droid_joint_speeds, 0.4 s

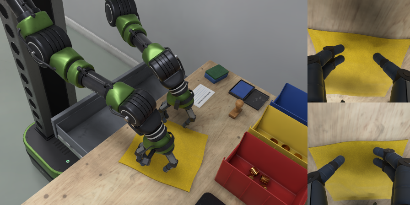R joints -4 38 56 12 -55 162, 755 -158 955, 0 0 -100, -95 -32 0, 55, tips 0 -36 145, 12 35 147, -12 35 147. L joints -22 34 63 -27 -67 -135, 692 25 955, 0 0 -100, 95 32 0, 55, tips 0 37 145, 12 -36 147, -12 -35 147. Torso joints 726. Camera 1001 -556 1706, -40 57 -72, 75 65 10

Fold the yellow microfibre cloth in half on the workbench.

[-0.02, 0.02, -0.09, -0.02, 0.07, 0.01, 0.56, 0.000, 0.000, 0.000, 0.000, 0.000, 0.000, 0.000, 0.000, 0.000, 0.01, 0.00, -0.06, -0.01, 0.06, 0.03, 0.56, 0.000, 0.000, 0.000, 0.000, 0.000, 0.000, 0.000, 0.000, 0.000, 0.000]
